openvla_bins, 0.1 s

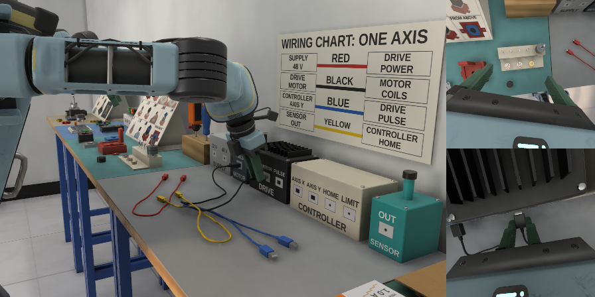R 86 67 1039, 31 88 36, 47 19 -86, 21. L -358 -160 1362, 42 87 27, 18 22 -96, 110. Base. Camera 350, 0 -98 -22

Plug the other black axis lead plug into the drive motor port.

129 128 129 128 128 128 0 128 128 128 128 128 128 255 128 128 128
